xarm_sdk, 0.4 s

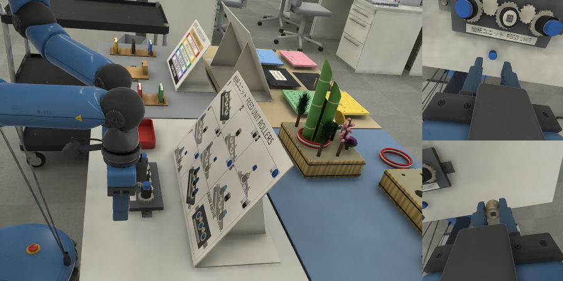R 500 -242 103, 0 0 -100, 28 -96 0, 24. L 433 -55 63, 0 1 -100, 28 -96 0, 35. Base. Camera 645 -816 651, 1 85 -53, 99 7 14
right.set_servo_cartesian([499.5, -242.2, 102.6, 179.8, 0.0, 16.1])
right.set_gripper_position(213)
left.set_servo_cartesian([433.4, -55.0, 63.1, -179.8, -0.2, 16.0])
left.set_gripper_position(312)
base.move(0.0, 0.0, 0.0)

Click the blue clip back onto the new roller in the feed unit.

right.set_servo_cartesian([500.3, -242.2, 102.0, 179.8, 0.0, 16.1])
right.set_gripper_position(0)
left.set_servo_cartesian([432.8, -55.4, 45.6, -179.9, -0.1, 16.0])
base.move(0.1, -0.1, 0.0)
